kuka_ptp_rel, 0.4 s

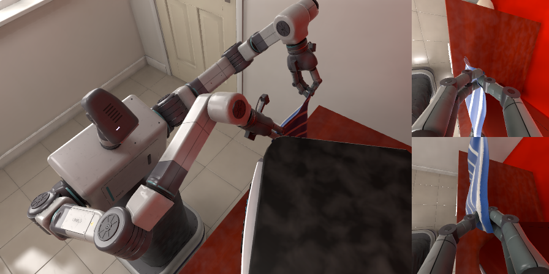R joints 130 -10 -73 83 87 -74 94, 510 324 1156, 31 55 -78, 93 0 37, 0, tips 0 -6 146, 12 4 148, -12 5 147. L joints 148 83 -83 90 -89 112 5, 508 523 1179, 42 2 -91, 91 -2 42, 0, tips 0 3 146, 12 -4 146, -12 -4 147. Torso joints 127. Camera 763 -191 1868, -46 42 -78, 75 65 -9

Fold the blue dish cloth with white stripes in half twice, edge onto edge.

R: PTP_REL {A1 0.33, A2 -0.31, A3 -0.09, A4 -0.38, A5 0.00, A6 -0.60, A7 -0.17}
L: PTP_REL {A1 -0.25, A2 0.24, A3 -0.05, A4 0.04, A5 0.25, A6 0.15, A7 0.63}
